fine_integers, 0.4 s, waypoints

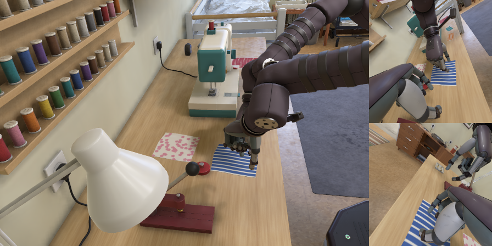R 649 50 54, 0 -1 -100, 15 99 -1, 25, tips 15 12 140, 15 68 140, 6 35 79, -8 32 70, -22 32 63. L 669 206 138, 0 0 -100, -48 88 0, 24, tips 15 -12 140, 15 -68 140, 7 -34 80, -8 -32 70, -22 -32 63. Camera 677 841 674, 20 -81 -55, -98 -19 -8
64933,5041,5449,2395,31317,-130,2456,1519,1219,13984,1511,6820,14036,625,3530,7943,-814,3239,7020,-2190,3207,6258,66860,20574,13781,-7761,30437,58,2420,1511,-1213,13981,1511,-6819,14035,663,-3447,7980,-813,-3207,7014,-2211,-3158,6307

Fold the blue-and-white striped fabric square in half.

64853,5475,5006,2063,31333,-55,2401,1525,1367,13981,1513,7042,14064,624,3532,7938,-914,3239,7020,-2189,3213,6259,66913,20326,13512,-7507,30517,49,2445,1517,-1361,13978,1512,-7039,14062,661,-3423,8013,-913,-3207,7014,-2212,-3184,6337
